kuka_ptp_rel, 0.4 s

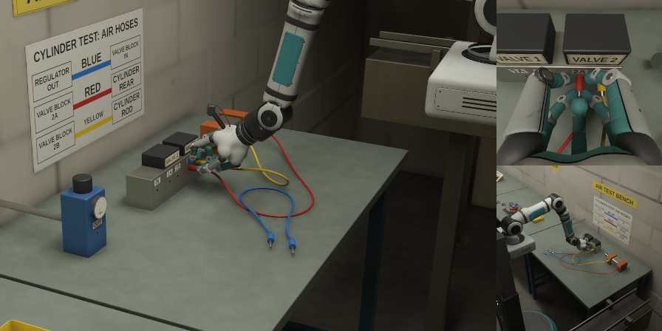R joints 3 71 95 -2 -35 145, 729 -28 56, 75 -2 -66, -55 -57 -61, 24, tips 0 -28 146, 27 -9 147, 5 11 147, 12 -17 93, -10 -1 145. Torso joints 912. Base. Camera -55 1714 826, 33 -87 -37, -93 -37 3

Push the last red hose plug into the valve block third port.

PTP_REL {A1 0.01, A2 0.19, A3 -0.46, A4 -0.02, A5 0.27, A6 0.02}
GRIP(21.8)
